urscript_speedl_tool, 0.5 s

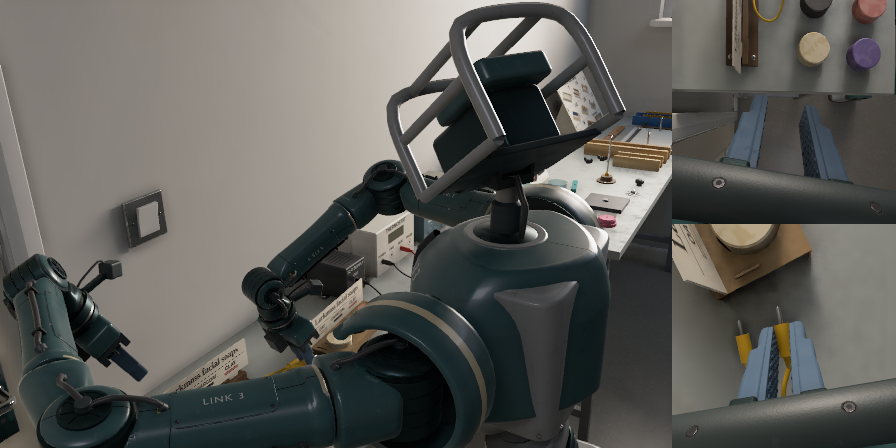R -91 717 1084, 30 91 30, 72 -1 -70, 11. L -331 547 820, 35 87 35, 70 0 -71, 28. Base. Camera 1604, -2 37 93, 100 4 0

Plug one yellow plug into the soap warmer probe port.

speedl(in_tool([0.040, 0.008, -0.039, 0.04, 0.00, -0.04]), a=5) # right
rq_move(255) # right
speedl(in_tool([0.046, -0.014, 0.035, 0.00, -0.03, -0.01]), a=5) # left
rq_move(191) # left
set_base([0.000, 0.000, 0.000])
